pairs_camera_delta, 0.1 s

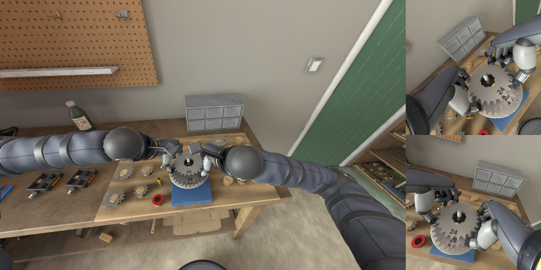R -10 109 474, -43 66 62, 2 -68 74, 16, tips 17 25 106, 17 69 108, 6 43 74, -10 40 66, -22 39 60. L -90 100 484, 19 76 62, -27 65 -71, 16, tips 17 -25 107, 17 -69 108, 6 -44 75, -10 -40 66, -22 -39 60. Base. Camera 542, 0 -75 -66

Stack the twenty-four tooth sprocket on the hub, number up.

R: position x=+0 y=+5 z=+4 grip=+1 thumb thumb_x=+0 thumb_y=+0 thumb_z=+0 index index_x=+0 index_y=+0 index_z=+0 middle middle_x=+0 middle_y=+0 middle_z=-1 ring ring_x=+0 ring_y=+0 ring_z=+0 little little_x=+0 little_y=+0 little_z=+0 | L: position x=+0 y=+5 z=+3 grip=-1 thumb thumb_x=-1 thumb_y=+0 thumb_z=+0 index index_x=+0 index_y=+1 index_z=+0 middle middle_x=+0 middle_y=+0 middle_z=+0 ring ring_x=+0 ring_y=+0 ring_z=+0 little little_x=+0 little_y=+1 little_z=+0
